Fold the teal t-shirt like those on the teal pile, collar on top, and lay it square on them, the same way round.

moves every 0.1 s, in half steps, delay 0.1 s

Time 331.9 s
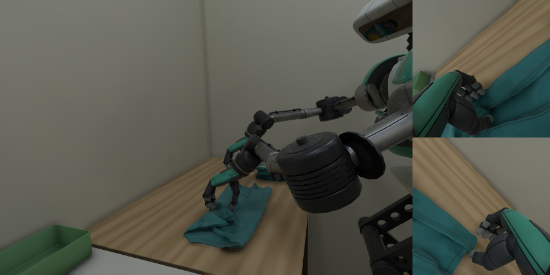C508 R530567492499600499403500523031t515524624i521570625m504570626r487571622l472573609e633514520 L511579436493600503592508462042t515481624i521424625m504424625r487424622l472422609e542524340

hold
hold
L500500500
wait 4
L500502500
L500504500
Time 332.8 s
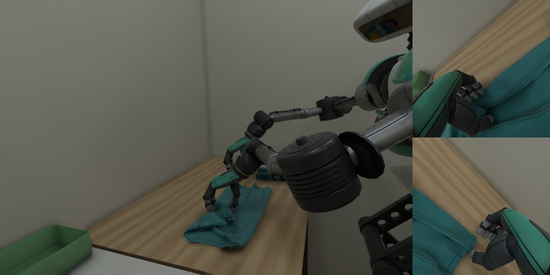C508 R530567492499600499403500523031t515524624i521570625m504570626r487571622l472573609e633514520 L511580437493600503592508462043t515482624i521424625m504424625r487424622l472422609e542525340

L500504500
L500504500
L500504500
L500504500
L500504500
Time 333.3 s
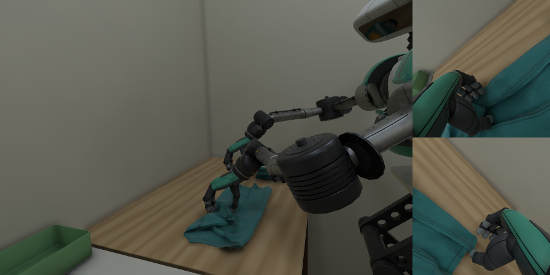C508 R530567492499600499403500523031t515524624i521570625m504570626r487571622l472573609e633514520 L511581437493600503592508462043t515482624i521424625m504424625r487424622l472422609e542525340

L500504500t500502500i500499500m500498500r500498500l500498500
L497502500
L496502501t500504500i500497500m500496500r500497500l500497500
L496504501i500497500m500496500
L496504501t500505500i500495500m500494500r500497500l500497500
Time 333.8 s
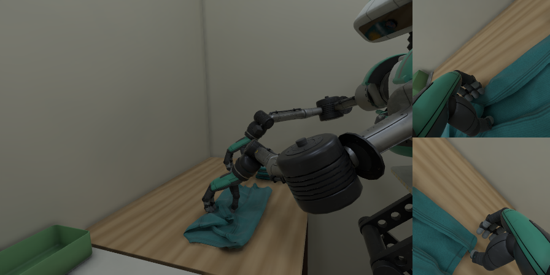C508 R530567492499600499403500523031t515524624i521570625m504570626r487571622l472573609e633514520 L511582437493600503592508462048t515485624i521421625m504421625r487422622l472419610e542526340

Lt500505500i500497500r500497500
L496502501498500501500t500506500i500497500r500496500l500497500
L496504501t500506500i500499500
L497504502t499507500i500498500m500499500r500496500l500497500
L498504501
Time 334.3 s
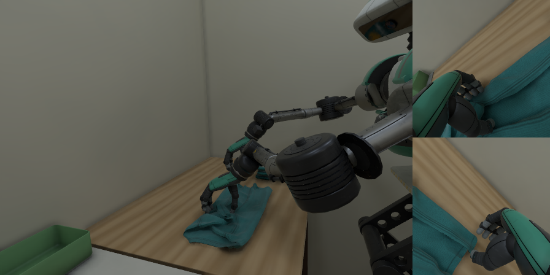C508 R530567492499600499403500523031t515524624i521570625m504570626r487571622l472573609e633514520 L509582437493600502592508462057t515489624i521418625m504417625r487417622l472415610e542525341

L498504501t499507500i500497500m500497500r500497500l501497500
L497504500
L497504500t500506500
Lt500505501
L500504500t500503501
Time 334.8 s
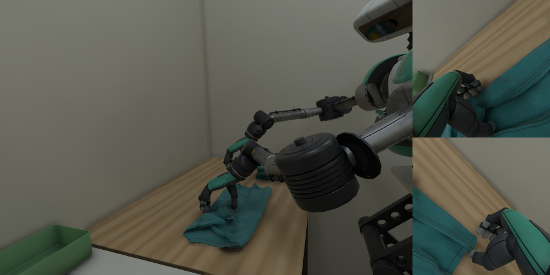C508 R530567492499600499403500523031t515524624i521570625m504570626r487571622l472573609e633514520 L509582438493600502592508462065t515494624i521415625m504414625r487415622l473412610e542525342

hold
Lt501499500i500502500r500503500l500502500
L502506499500500500500t501490500i500505500m500502500r500505500l500506500
Lt501482499i500509500m500504500
Lt502478498i500510500m500505500r500503500
Lt501484498i500508499m500506499r500505500l500504500
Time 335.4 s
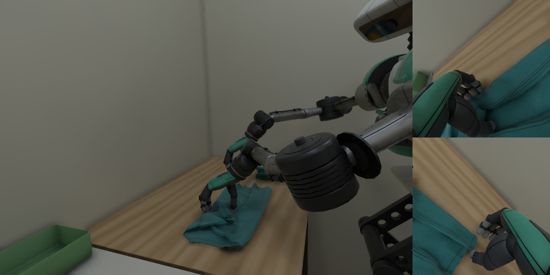C508 R530567492499600499403500523031t515524624i521570625m504570626r487571622l472573609e633514520 L509582438493600502592507462051t515485625i521421625m504417625r487419622l473418610e542525342

Lt501493499i500507500m500508500r500509500l500508500
Lt500499500m500507500r500510500l500510500
Lt500502500r500508500
Lt500502501i500502500m500504500r500506500l500506500
Lr500504500
